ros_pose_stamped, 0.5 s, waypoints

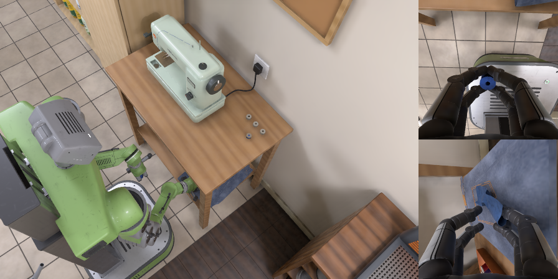R 499 -63 64, 80 -8 -59, -59 6 -81, 18, tips 18 -18 147, 18 17 146, -18 17 147, -18 -17 147. L 235 129 183, 1 0 -100, 0 -100 0, 0, tips 19 4 147, 18 -7 147, -18 -6 146, -18 6 146. Camera 84 -542 1831, 30 33 -89, 79 -62 3
right_pose: {position: {x: 0.4993, y: -0.0629, z: 0.0639}, orientation: {x: -0.596, y: 0.663, z: -0.336, w: 0.303}}
right_gripper: {position: 0.0182}
right_thumb: {thumb_x: 0.0184, thumb_y: -0.0175, thumb_z: 0.1467}
right_index: {index_x: 0.0184, index_y: 0.0167, index_z: 0.1464}
right_middle: {middle_x: -0.0184, middle_y: 0.0169, middle_z: 0.1465}
right_ring: {ring_x: -0.0184, ring_y: -0.0168, ring_z: 0.1466}
left_pose: {position: {x: 0.2354, y: 0.1289, z: 0.1832}, orientation: {x: -1.000, y: 0.001, z: -0.004, w: 0.001}}
left_gripper: {position: 0.0000}
left_thumb: {thumb_x: 0.0190, thumb_y: 0.0044, thumb_z: 0.1467}
left_index: {index_x: 0.0184, index_y: -0.0075, index_z: 0.1469}
left_middle: {middle_x: -0.0184, middle_y: -0.0064, middle_z: 0.1464}
left_ring: {ring_x: -0.0184, ring_y: 0.0057, ring_z: 0.1460}

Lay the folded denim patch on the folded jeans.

right_pose: {position: {x: 0.4708, y: -0.0594, z: 0.0672}, orientation: {x: -0.598, y: 0.665, z: -0.334, w: 0.300}}
right_gripper: {position: 0.0183}
right_thumb: {thumb_x: 0.0184, thumb_y: -0.0174, thumb_z: 0.1467}
right_index: {index_x: 0.0184, index_y: 0.0176, index_z: 0.1469}
right_middle: {middle_x: -0.0184, middle_y: 0.0170, middle_z: 0.1465}
right_ring: {ring_x: -0.0184, ring_y: -0.0169, ring_z: 0.1465}
left_pose: {position: {x: 0.2355, y: 0.1289, z: 0.1831}, orientation: {x: -1.000, y: 0.001, z: -0.004, w: 0.001}}
left_thumb: {thumb_x: 0.0189, thumb_y: -0.0018, thumb_z: 0.1438}
left_index: {index_x: 0.0184, index_y: 0.0019, index_z: 0.1427}
left_middle: {middle_x: -0.0184, middle_y: 0.0017, middle_z: 0.1431}
left_ring: {ring_x: -0.0184, ring_y: -0.0017, ring_z: 0.1429}
